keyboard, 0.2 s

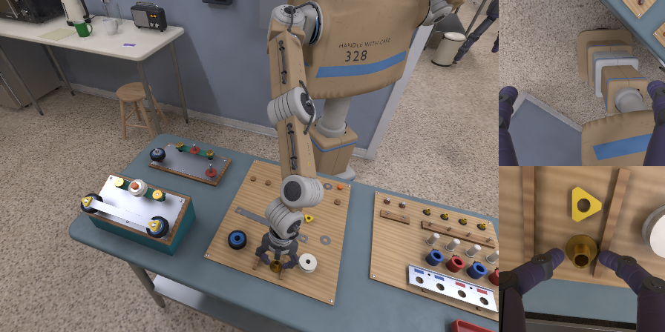R 78 740 343, 0 100 0, 97 0 -24, 34, tips 0 -26 146, 0 25 147. L 648 312 765, 0 100 0, -93 0 -37, 126, tips 0 75 146, 0 -74 147. Base. Camera 1653, 0 71 70, 100 0 0

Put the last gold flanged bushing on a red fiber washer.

R> x11 thumb 0 5 0 index 0 -7 0
